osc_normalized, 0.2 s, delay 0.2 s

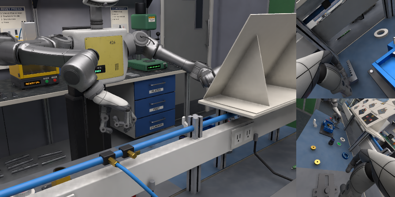R 701 -301 142, 0 0 -100, 50 87 0, 20, tips 16 26 122, 17 76 123, 7 47 80, -11 43 71. L 730 291 32, 0 0 -100, -100 3 0, 0, tips 18 -42 122, 19 -62 123, 7 -47 76, -11 -43 68. Camera 1452 -762 501, -76 59 -27, 62 79 -2

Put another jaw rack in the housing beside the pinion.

[0.000, 0.000, 0.000, 0.000, 0.000, 0.000, 0.62, 0.000, 0.000, 0.000, 0.000, 0.000, 0.000, 0.000, 0.000, 0.000, 0.000, 0.000, 0.000, 0.001, 0.002, 0.078, 0.000, 0.000, 0.000, 1.00, -0.006, 0.000, 0.001, 0.000, 0.000, 0.000, 0.000, 0.000, -0.011, 0.000, -0.006, -0.008]
